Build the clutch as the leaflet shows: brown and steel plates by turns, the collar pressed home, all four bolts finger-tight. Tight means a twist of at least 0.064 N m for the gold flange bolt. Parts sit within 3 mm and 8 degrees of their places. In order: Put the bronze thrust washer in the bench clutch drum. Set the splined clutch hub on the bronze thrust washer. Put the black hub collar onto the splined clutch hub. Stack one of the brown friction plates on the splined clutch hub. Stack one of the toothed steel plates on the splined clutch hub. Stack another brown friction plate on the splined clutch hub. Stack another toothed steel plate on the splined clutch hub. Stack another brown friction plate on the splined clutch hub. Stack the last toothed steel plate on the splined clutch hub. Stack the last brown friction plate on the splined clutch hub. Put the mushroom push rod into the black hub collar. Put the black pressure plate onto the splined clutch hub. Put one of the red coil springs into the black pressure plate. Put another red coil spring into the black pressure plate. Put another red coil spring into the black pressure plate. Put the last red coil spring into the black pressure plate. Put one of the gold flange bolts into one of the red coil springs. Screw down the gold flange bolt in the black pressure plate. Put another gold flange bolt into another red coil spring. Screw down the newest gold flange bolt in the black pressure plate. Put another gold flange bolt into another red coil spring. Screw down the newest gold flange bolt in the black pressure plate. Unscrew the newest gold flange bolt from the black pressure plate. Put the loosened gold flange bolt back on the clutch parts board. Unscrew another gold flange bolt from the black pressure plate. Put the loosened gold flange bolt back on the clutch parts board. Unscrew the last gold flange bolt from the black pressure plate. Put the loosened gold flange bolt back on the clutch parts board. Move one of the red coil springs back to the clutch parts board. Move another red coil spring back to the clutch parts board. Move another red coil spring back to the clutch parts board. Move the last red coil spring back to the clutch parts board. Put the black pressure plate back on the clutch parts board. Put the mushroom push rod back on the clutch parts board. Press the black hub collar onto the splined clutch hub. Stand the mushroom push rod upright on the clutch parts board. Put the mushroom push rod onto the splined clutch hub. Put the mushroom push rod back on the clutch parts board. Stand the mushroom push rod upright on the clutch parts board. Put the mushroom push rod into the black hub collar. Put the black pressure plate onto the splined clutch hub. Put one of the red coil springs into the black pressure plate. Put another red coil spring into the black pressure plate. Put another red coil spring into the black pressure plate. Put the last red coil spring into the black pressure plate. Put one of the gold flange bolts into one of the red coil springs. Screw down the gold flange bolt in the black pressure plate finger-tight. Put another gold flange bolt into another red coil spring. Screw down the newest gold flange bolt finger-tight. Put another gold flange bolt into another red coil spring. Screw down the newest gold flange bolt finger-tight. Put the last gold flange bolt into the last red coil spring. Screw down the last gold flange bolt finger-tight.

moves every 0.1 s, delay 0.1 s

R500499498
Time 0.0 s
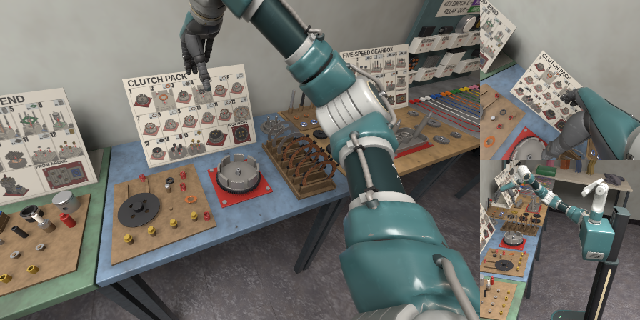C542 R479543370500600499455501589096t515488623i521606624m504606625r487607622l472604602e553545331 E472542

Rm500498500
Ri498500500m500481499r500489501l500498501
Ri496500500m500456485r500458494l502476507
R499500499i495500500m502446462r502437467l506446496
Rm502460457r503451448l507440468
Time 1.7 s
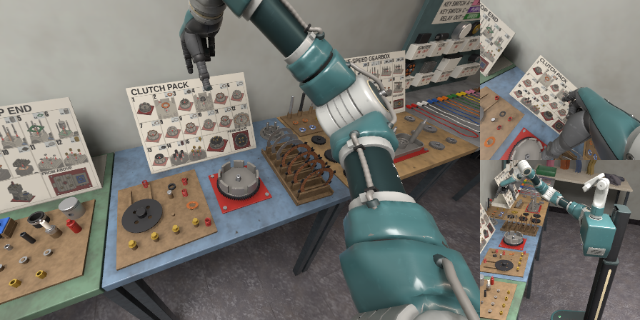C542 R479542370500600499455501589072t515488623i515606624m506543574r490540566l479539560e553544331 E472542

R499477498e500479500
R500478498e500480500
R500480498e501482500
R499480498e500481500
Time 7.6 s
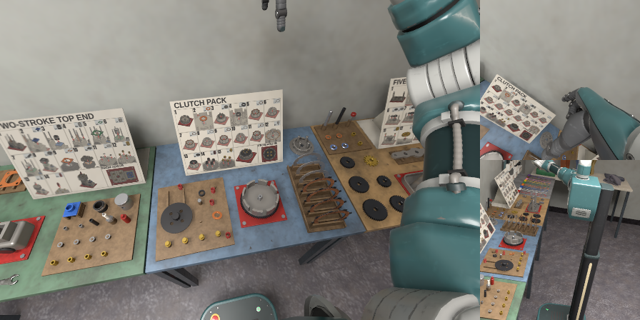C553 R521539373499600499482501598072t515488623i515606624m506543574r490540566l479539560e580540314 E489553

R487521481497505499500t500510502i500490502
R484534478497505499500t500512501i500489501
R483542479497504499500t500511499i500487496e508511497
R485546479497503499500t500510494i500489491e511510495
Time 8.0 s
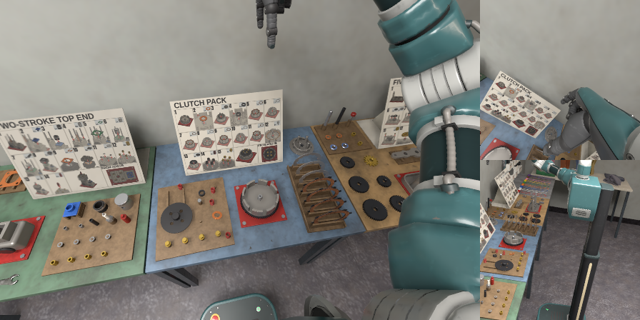C553 R515550366500600495488505599054t515499625i515594625m506543574r490540566l479539560e582545314 E489553

R485546478497503500500t500511487i500488484
R484547478497503500500t501511484i501489486
R484546479497503499500t501510488i501495492
R484546478497503499500t500505494i500497498
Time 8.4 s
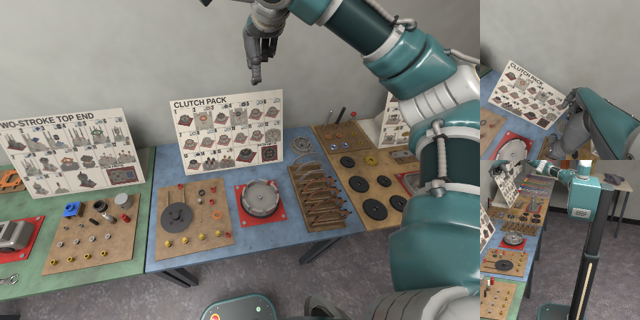C553 R510567359500600492492508599033t516512613i516578610m506543574r490540566l479539560e583551313 E489553

R484546478497503499500t500503498i500498500
R485547479497503500500t500502499i500498499
R485547479498503500500t500507498i501494498m500500498r500501498l500500498e495519500
R485547478498503499500t500502500i500498500m500501500r500500499l500500499
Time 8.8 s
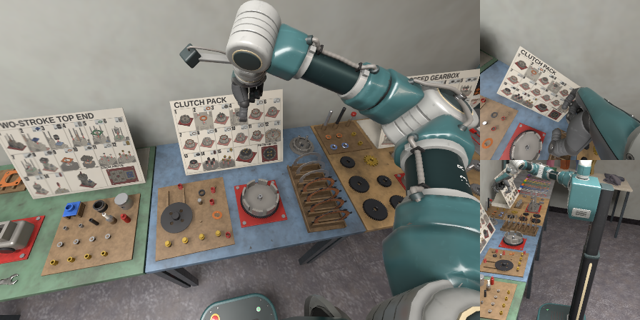C553 R503590349501599487498513599025t516519606i516574607m506543574r490540566l479539560e581562314 E489553

R484546478497503499500t500505499i501494499m500500498r500500498l500500498
R484547479497503499500t500498501i500502501m500500501r500500501l501500501
R484546479498503500500
R485546478498503500500i499504501
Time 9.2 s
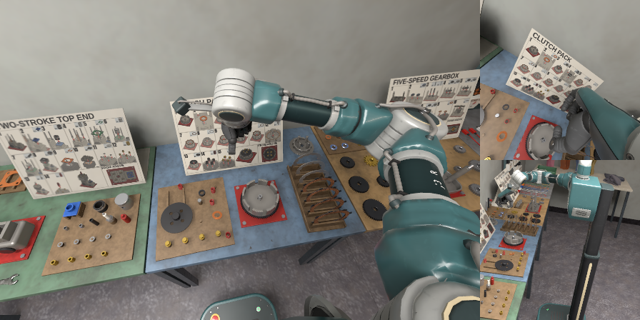C553 R496611340502599483503517599020t516522606i517571607m506543573r490540565l479539559e576573314 E489553

R485546478497503499500m500500501
R485547479497504499500t500499500e486525497
R485547479498504500500e486523496
R485547479498503500500e485524495
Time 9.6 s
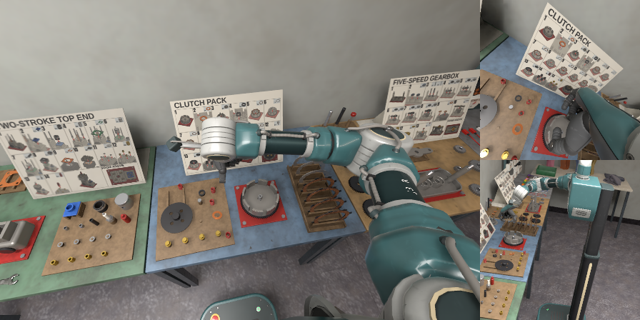C553 R491629332502598479507521598023t516520607i516574608m506543574r490540566l479539560e571582314 E489553

R485546478498503499500e484526493
R485546479498503499500e483526492
R485546480497503500500e484525491
R488544483497504500500e486523490
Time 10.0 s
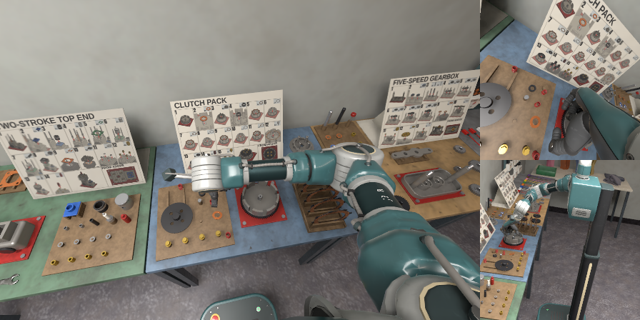C553 R484652322501597475512524596024t516520607i516574608m506543574r490540566l479539560e562595310 E489553

R491538487498504500500
R495523493499502500500
hold
R500500499
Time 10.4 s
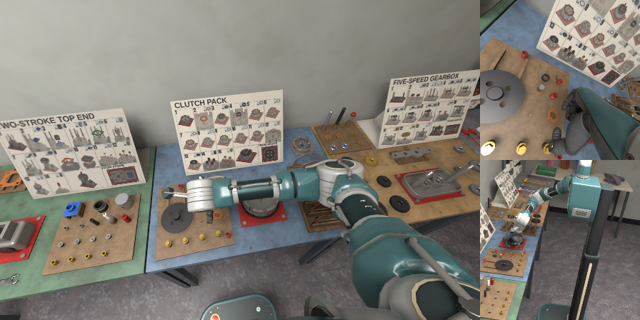C553 R481665318500596472517527595024t516520607i516574608m506543574r490540566l479539560e559601308 E489553

hold
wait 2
R499499498
R498499498
hold
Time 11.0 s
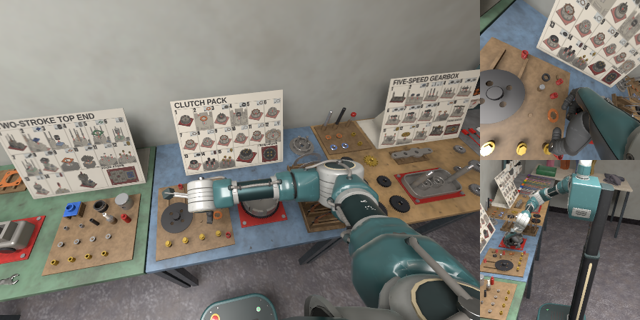C553 R481665318500596472517527595024t516520607i516574608m506543574r490540566l479539560e559601307 E489553

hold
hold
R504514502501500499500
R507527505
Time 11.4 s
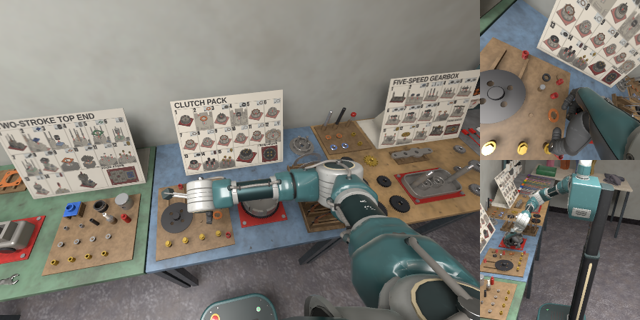C553 R481667318501596473517527595024t516520607i516574608m506543574r490540566l479539560e559602307 E489553

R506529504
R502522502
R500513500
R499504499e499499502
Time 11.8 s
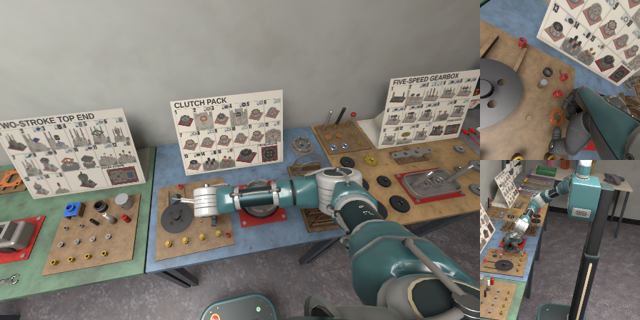C553 R483677320501596473517527595024t516520607i516574608m506543574r490540566l479539560e559605304 E489553

hold
hold
R499493499
R499487499500498500500
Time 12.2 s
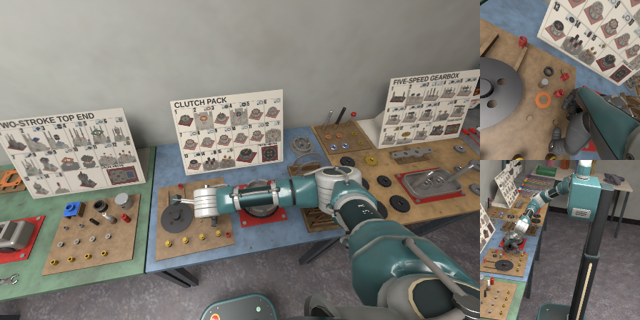C553 R483676320501596473517526595024t516520607i516574608m506543574r490540566l479539560e559604305 E489553

R498480499500488502500
R498476500500476503500
R497476501501471504500
R495480500500470504500e516477509
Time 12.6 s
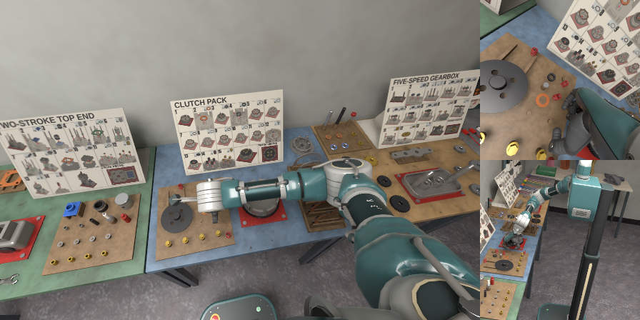C553 R482667320505597474488526596024t516520607i516574608m506543574r490540566l479539560e565597308 E489553

R495482500500470504500e515477508
R494483500500470504500e514479506
R495485500500470504500e513481505
R495485500500470504500e511480506
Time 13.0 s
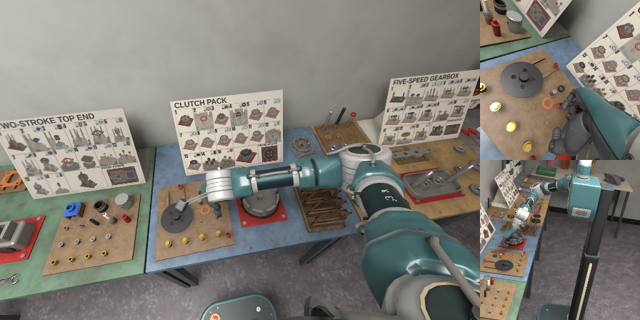C553 R480660321510597478445524580024t516520607i516574608m506543574r490540566l479539560e570589311 E489553

R495485500499471505500
R495486501499471505500
R495488501500470504500
R494489500500470504500
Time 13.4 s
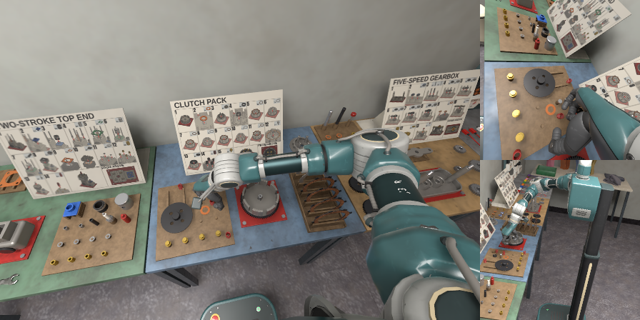C553 R478654321511598481418520553024t516520607i516574608m506543574r490540566l479539560e573582313 E489553

R495491500500470504500
R495494500500470504500
R495496500500470504500
R495498500500470504500
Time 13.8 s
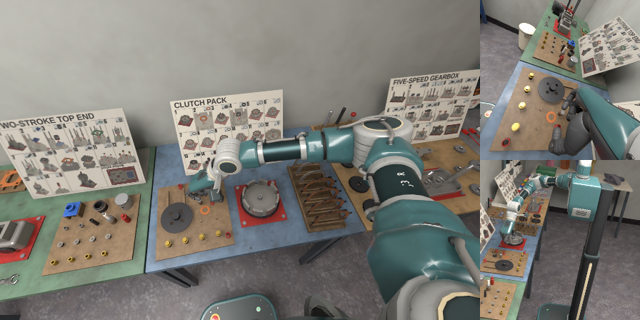C553 R476651322512598488401513507024t516520607i516574608m506543574r490540566l479539560e571576316 E489553

R495500500500470505500
R495502500500470505500
R495504500500470504500
R495505501500469504500
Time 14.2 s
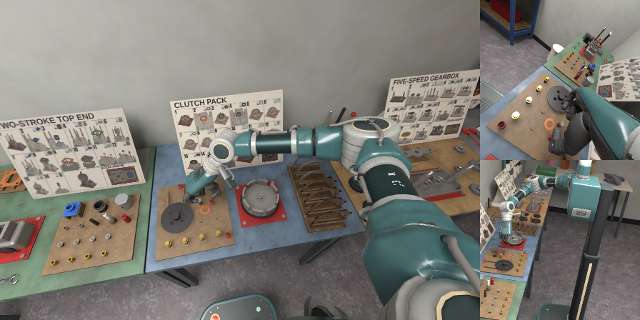C553 R474651323510599492405507469024t516520607i516574608m506543574r490540566l479539560e568578316 E489553

R495507500500469504500e477509503
R496509500500470504500e475508503
R496510501500470504500e472509502
R496511501500470504500e471509501
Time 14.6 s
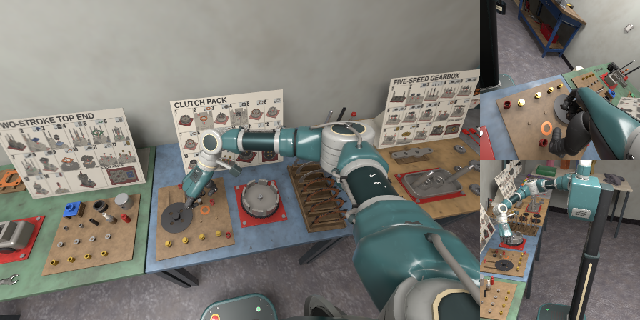C553 R473655324505600496432500426024t516520607i516574608m506543574r490540566l479539560e555583318 E489553

R495512500501470504500e469508500
R496512500501470504500e468506500
R496512501500470504500
R496513501500470504500
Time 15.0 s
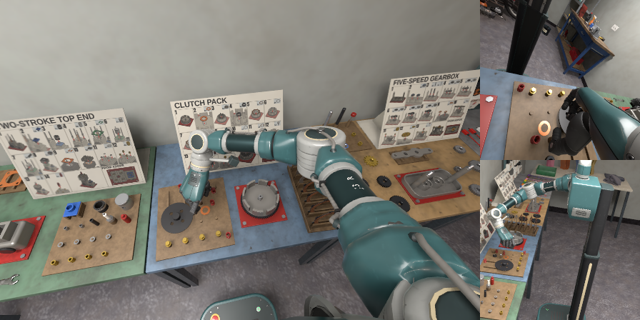C553 R471661325499600497471497404024t516520607i516574608m506543574r490540566l479539560e543586318 E489553

R497516500501470504500
R498517500501472503500
R498511500500483502500
R499504499500494501500
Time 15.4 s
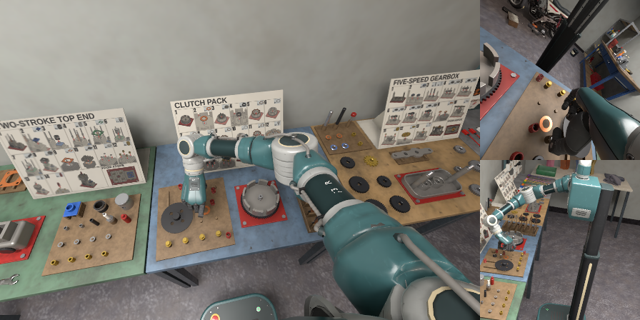C553 R470667325495600497507497400024t516520607i516574608m506543574r490540566l479539560e533589316 E489553

hold
hold
R501512500
R502524502501500499500
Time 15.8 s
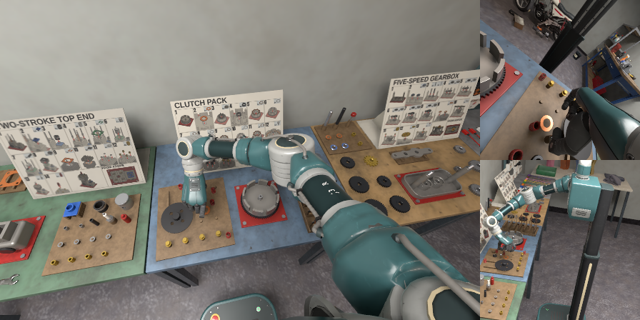C553 R470668325495600497509497400024t516520607i516574608m506543574r490540566l479539560e531589316 E489553

R502526501
R501520500e489507494
R500511499
hold
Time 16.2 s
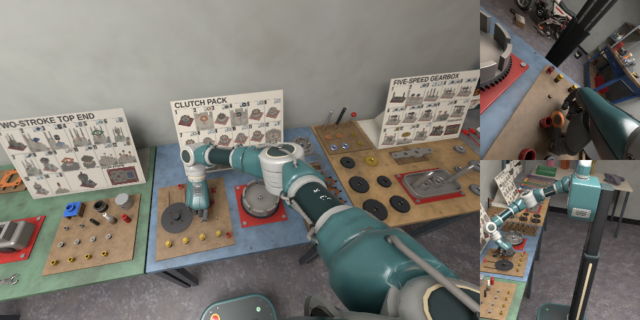C553 R471678326496600497509498400024t516520607i516574608m506543574r490540566l479539560e527593313 E489553

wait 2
R500500499
R500502499
R499503499
R499503498
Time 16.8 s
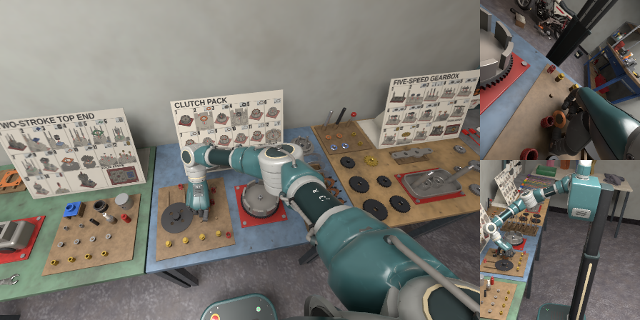C553 R471679326496600497509498400024t516520607i516574608m506543574r490540566l479539560e526594312 E489553

R499503498
R500504499
R500503499
R500499499
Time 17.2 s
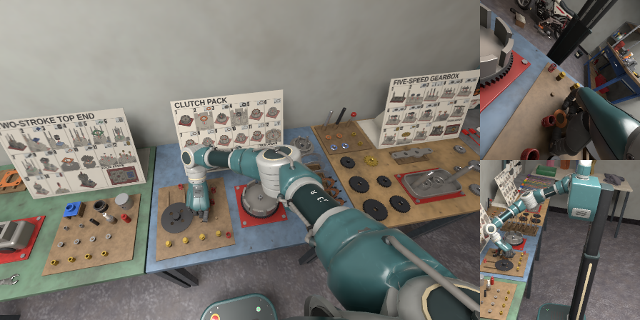C553 R471680326495600497509498400024t516520606i516574607m506543574r490540566l479539560e525594312 E489553

hold
hold
hold
hold
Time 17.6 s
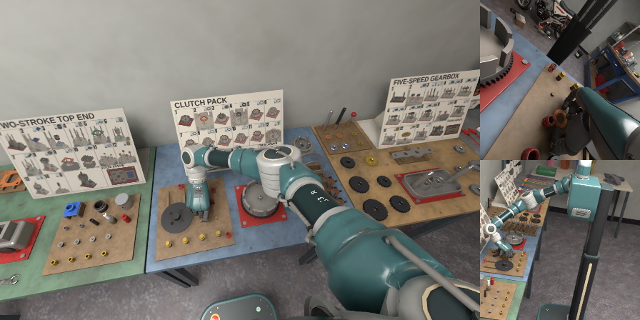C553 R471680326496600497509498400024t516520606i516574607m506543574r490540566l479539560e526594312 E489553

hold
R500500498
R500501498
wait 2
Rt500502500i500498500
Rt501504500i501495500
hold
Rt501505500i501495500
Ri500496500
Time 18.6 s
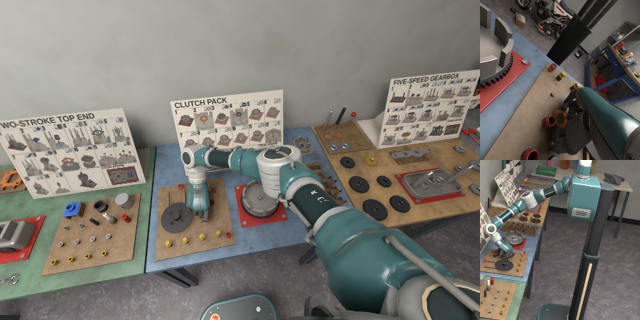C553 R471680326496600497509498400019t517522606i517569607m506543574r490540566l479539560e526594312 E489553

Ri500496500
Rt500499500i500499500
Rt500501499i501497499m500500498r500500499l500500499
Rt500503499m500500497r500500497l500500497
R500499499t500504499i500496499m500500497
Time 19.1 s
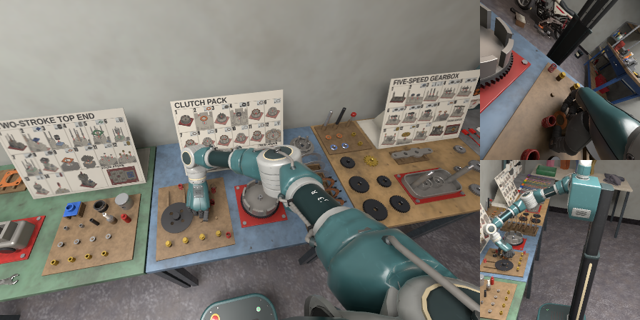C553 R471680326496600497509498400017t517523606i518568607m506544573r490540565l479539559e526594312 E489553

R500494499m500500497r500500497l501500497
R501488499m500500497r500500497
R505479500500503501500i501495498m500500497l500500498
R513472501500506500500m500500497r500500497l500500498
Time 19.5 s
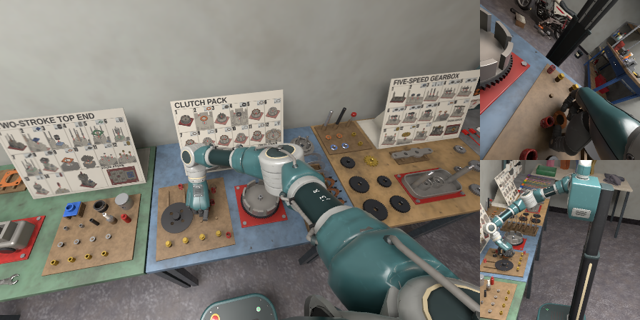C553 R472677326495600497508498400017t517524607i517568608m506544569r490540561l479539555e530592314 E489553

R527470503500511500500
R537473504499515500500m500500497r500501498l500501498e555485508
R544478506499518500500e560486502
R547483506500519500500e560489496
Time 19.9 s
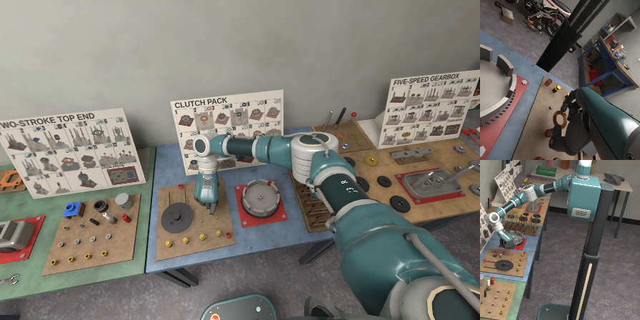C553 R484664328495600498490498400017t517524607i517568608m506544566r491541559l479540553e553586317 E489553

R548489506500520500500m500501499r499501499l500501499e558491490
R548494506499520500500e553492486
R548502505499520500500
R546508505500519500500
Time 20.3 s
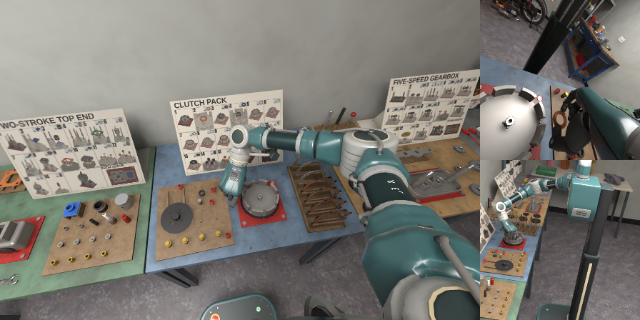C553 R505661331494600500461497408017t517524607i517568608m506544564r490542558l478541552e577583311 E489553

R538511504500516500500
R528511503500512500500
R514508502500507500500
R504503500
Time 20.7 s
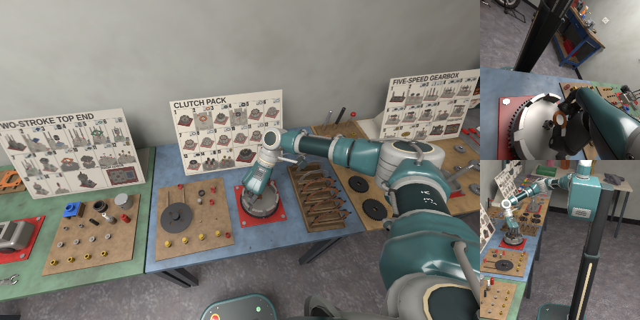C553 R520665333494600501442497418017t517524607i517568608m506545564r490542558l478541552e586584304 E489553

hold
hold
hold
R501501499
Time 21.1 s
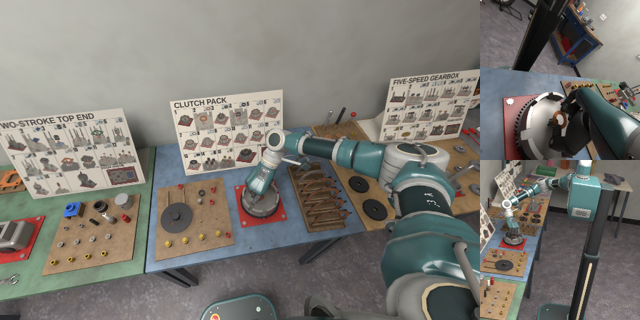C553 R520665333494600501442497419017t517524607i517568608m506545564r490542558l478541552e587584304 E489553

R501502500501500500500
R502504501
R501504501501500501500
R500504499
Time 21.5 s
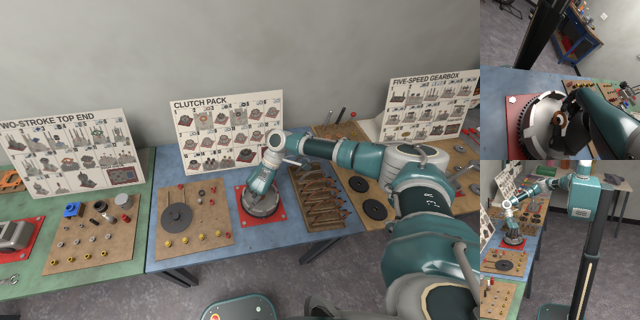C553 R521667333494600502442498419017t517524607i517568608m506545564r490542558l478541552e587584304 E489553

R500504499
R500504499
R499504499
R499505499
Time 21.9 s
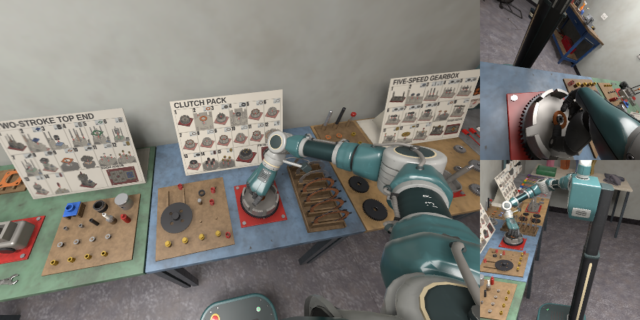C553 R521669333493600502442498419017t517524607i517568608m506545564r490542558l478541552e586585304 E489553

R499505499e497500502
R499504498
R499504499
R500504499
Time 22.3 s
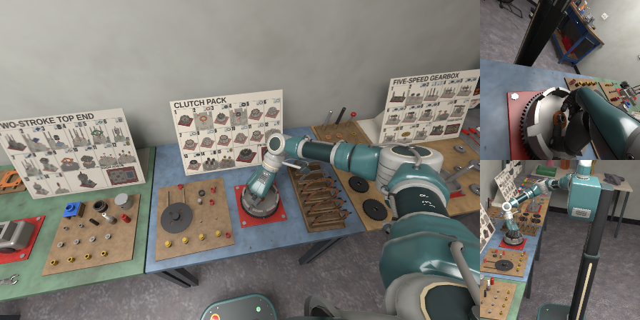C553 R521671333493600502442498419017t517524607i517568608m506545564r490542558l478541552e586585304 E489553

R500504499
R499504499
R499504499
R499502499
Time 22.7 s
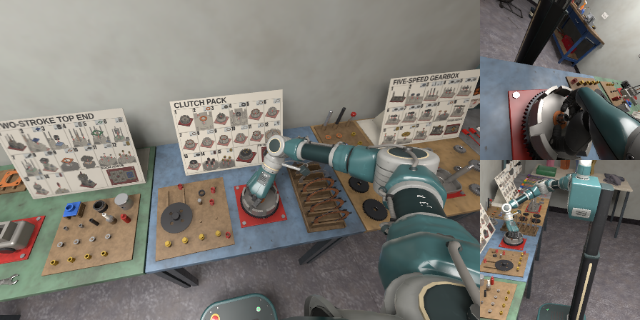C553 R521673333493600502441498419017t517524607i517568608m506545564r490542558l478541552e585587304 E489553

R499499499
hold
Rt498503499r500501499
hold
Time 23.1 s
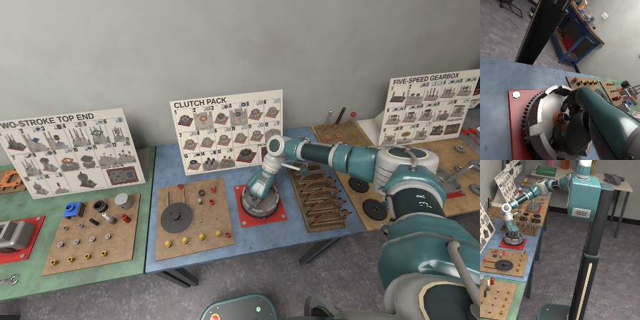C553 R521673333493600502441498419017t517524607i517568608m506545564r490542558l478541552e585587304 E489553

hold
hold
Rt500502499i501496499
R500499499t500501500i500499500
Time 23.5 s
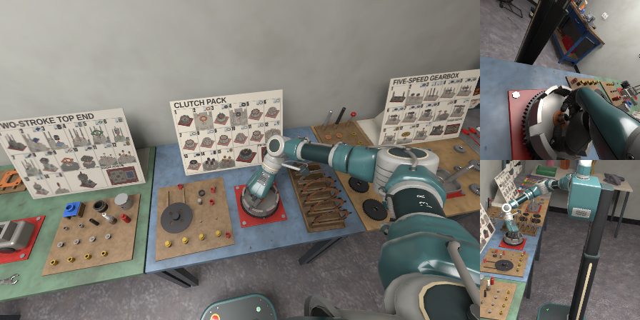C553 R521673333493600502442498419017t516524607i517568608m506545564r490542557l478541552e585587304 E489553

R500498499t500499500i500501500
R499496499t500498500i500502500
R499491499t500497500i500503500
R499486499i499503500m500499504r500500503l500499503
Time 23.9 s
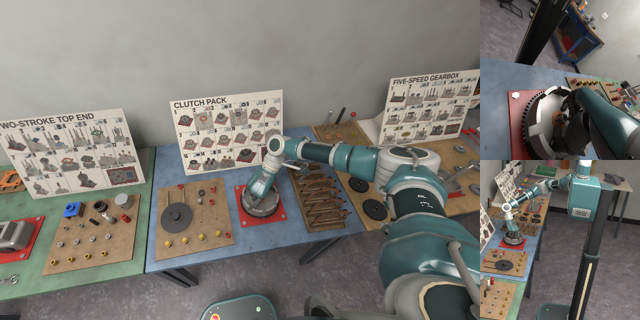C553 R521672333493600502442498419019t516523607i517569608m506545564r490542557l478541552e585586304 E489553

R500479498m500500506r500500504
R500475498m500500506r500499503
R499482498t500500499m500500506r500500502l501498503
R499493499r500498505l501498503
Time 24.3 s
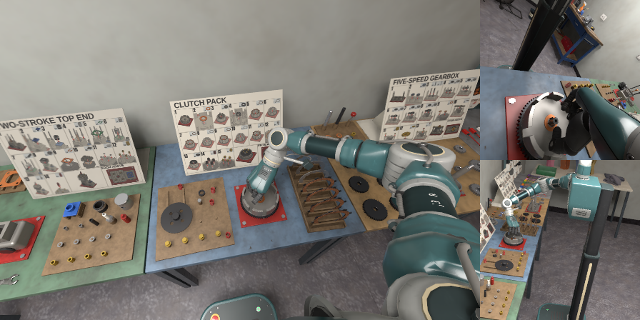C553 R521663333493600502442498419022t516521607i517572608m506544572r490542561l478539555e588582304 E489553

Rl501499503
hold
R500497499501501500500t500498500i500503499
R503480503502511499500t499492503i499508502r500500501l500501501
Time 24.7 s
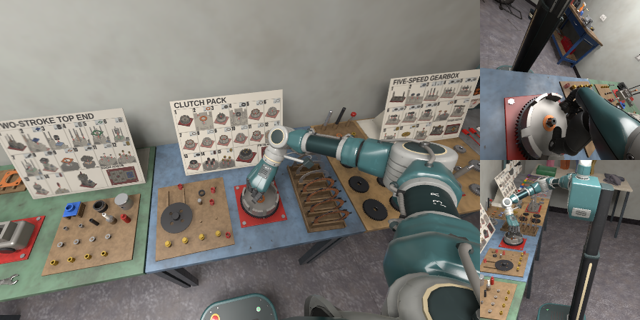C553 R521662333493600502441498419022t516521606i517573608m506544574r490540565l479538558e589582303 E489553

R507463509503521499500t499488511i499513511e525478489
R513460516504526499500t499487515i499515517
R517467522504528498500t502483514i500517513
R519471527504529498500t500483508i500512506
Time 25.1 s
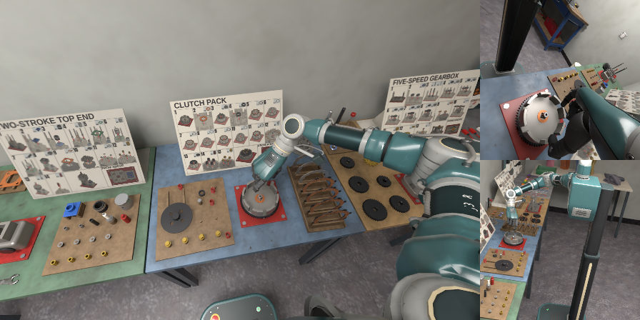C553 R527648341498600509416504445049t516504622i515593624m506544574r490540566l479539559e599573298 E489553

R520472529505529499500t501490503i500508501
R521473529505528499500t498495500
R521472529505528498500
R520472528504528498500e511484491
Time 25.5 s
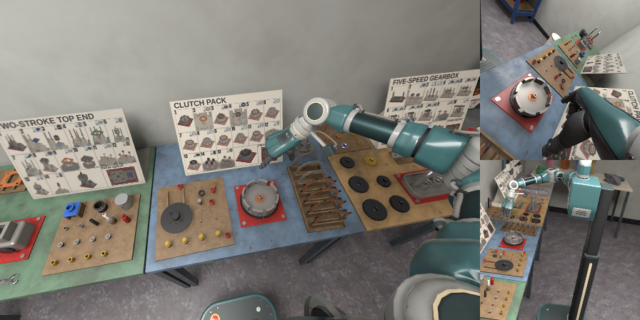C553 R537636354506599515401508485065t515493625i515601625m506544574r490540566l479539559e606567292 E489553

R520473528505528499500e508485494
R520478529505528498500
R520486529505529498500
R520498529505529498500
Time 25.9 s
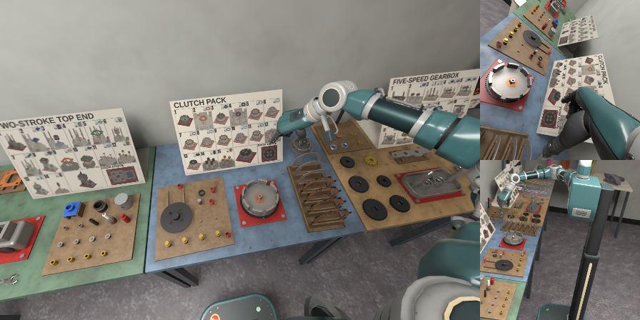C553 R546626367515597516405510528065t515493624i515601625m506544574r490540566l479539559e609561290 E489553

R520510529505528498500
R520519530505528499500
R520525530505528499500
R520528529505529498500
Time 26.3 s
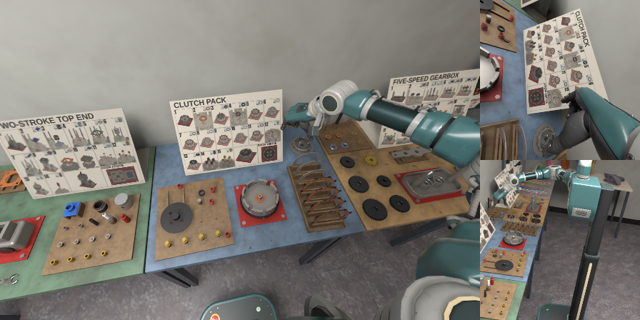C553 R556633380524596514425509565065t515493624i515601625m506544574r490540566l479539559e607564292 E489553

R520527529505529498500e484511516
R520527529505528498500
R520527530505528497500
R520529529505529497500
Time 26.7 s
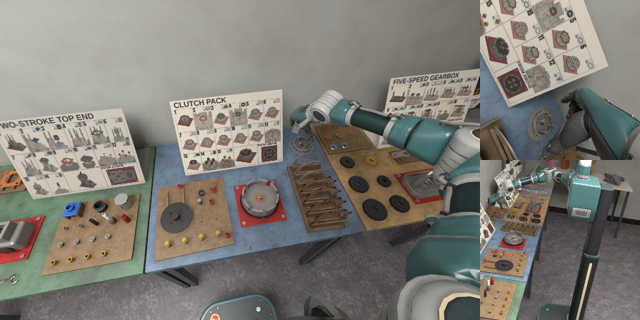C553 R565643391530595509454506589065t515493624i515601625m506544574r490540566l479539559e601567297 E489553

R518530527505528498500
R514533520505527498500
R509533512504524498500
R503521504503515498500
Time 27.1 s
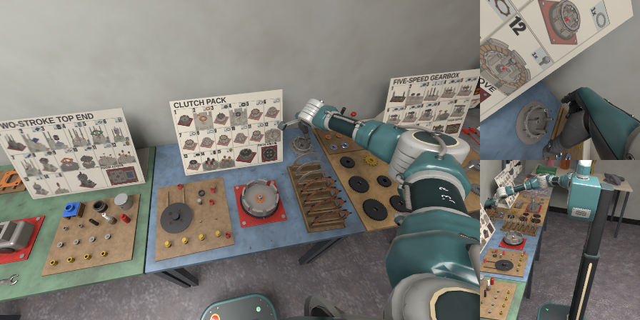C553 R573658402535594500498501600065t515493624i515601625m506544574r490540566l479539559e586579306 E489553

R500508500
hold
hold
hold
